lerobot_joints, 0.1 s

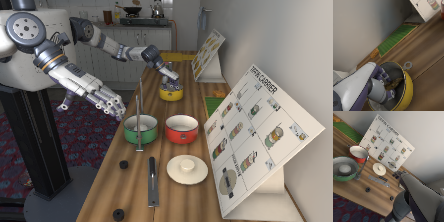R joints 97 66 -85 124 -106 71 -135, 499 -220 202, 0 0 -100, 96 29 0, 96, tips 15 -35 108, 21 127 109, 4 129 110, -13 129 106, -31 124 85. L joints -6 61 0 125 34 -74 47, 466 392 24, 3 1 -100, -96 -27 -3, 12, tips 15 -27 124, 16 -64 125, 6 -44 69, -10 -41 62, -21 -40 56. Torso joints 630. Base. Camera 867 -586 473, -35 81 -47, 91 41 1
{"right_j1.pos": 96.7, "right_j2.pos": 65.7, "right_j3.pos": -84.5, "right_j4.pos": 124.4, "right_j5.pos": -106.5, "right_j6.pos": 71.0, "right_j7.pos": -135.0, "right_grip.pos": 100, "right_thumb_x.pos": 14.9, "right_thumb_y.pos": -34.7, "right_thumb_z.pos": 107.8, "right_index_x.pos": 21.2, "right_index_y.pos": 127.5, "right_index_z.pos": 109.0, "right_middle_x.pos": 3.8, "right_middle_y.pos": 128.8, "right_middle_z.pos": 109.9, "right_ring_x.pos": -13.0, "right_ring_y.pos": 129.1, "right_ring_z.pos": 105.8, "right_little_x.pos": -30.5, "right_little_y.pos": 123.7, "right_little_z.pos": 85.1, "left_j1.pos": -5.5, "left_j2.pos": 60.8, "left_j3.pos": -0.3, "left_j4.pos": 124.6, "left_j5.pos": 34.1, "left_j6.pos": -73.8, "left_j7.pos": 47.4, "left_grip.pos": 12, "left_thumb_x.pos": 15.1, "left_thumb_y.pos": -27.2, "left_thumb_z.pos": 124.1, "left_index_x.pos": 15.5, "left_index_y.pos": -63.7, "left_index_z.pos": 125.2, "left_middle_x.pos": 6.1, "left_middle_y.pos": -44.1, "left_middle_z.pos": 69.1, "left_ring_x.pos": -10.3, "left_ring_y.pos": -40.7, "left_ring_z.pos": 61.6, "left_little_x.pos": -21.3, "left_little_y.pos": -40.0, "left_little_z.pos": 56.0, "t1.pos": 629.5, "forward.pos": 0.0, "left.pos": 0.0, "turn_left.pos": 0.0}

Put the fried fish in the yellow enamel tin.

{"right_j1.pos": 96.7, "right_j2.pos": 65.7, "right_j3.pos": -84.5, "right_j4.pos": 124.4, "right_j5.pos": -106.5, "right_j6.pos": 71.0, "right_j7.pos": -135.0, "right_grip.pos": 100, "right_thumb_x.pos": 14.9, "right_thumb_y.pos": -34.9, "right_thumb_z.pos": 107.6, "right_index_x.pos": 21.2, "right_index_y.pos": 127.2, "right_index_z.pos": 109.2, "right_middle_x.pos": 3.8, "right_middle_y.pos": 128.8, "right_middle_z.pos": 109.8, "right_ring_x.pos": -12.9, "right_ring_y.pos": 129.2, "right_ring_z.pos": 105.7, "right_little_x.pos": -30.6, "right_little_y.pos": 123.7, "right_little_z.pos": 85.1, "left_j1.pos": -5.5, "left_j2.pos": 60.8, "left_j3.pos": -0.3, "left_j4.pos": 124.6, "left_j5.pos": 34.1, "left_j6.pos": -73.8, "left_j7.pos": 47.4, "left_grip.pos": 0, "left_thumb_x.pos": 15.1, "left_thumb_y.pos": -29.7, "left_thumb_z.pos": 124.1, "left_index_x.pos": 15.8, "left_index_y.pos": -61.2, "left_index_z.pos": 124.7, "left_middle_x.pos": 6.0, "left_middle_y.pos": -44.0, "left_middle_z.pos": 69.0, "left_ring_x.pos": -10.5, "left_ring_y.pos": -40.7, "left_ring_z.pos": 61.4, "left_little_x.pos": -20.9, "left_little_y.pos": -40.1, "left_little_z.pos": 56.0, "t1.pos": 629.5, "forward.pos": 0.0, "left.pos": 0.0, "turn_left.pos": 0.0}
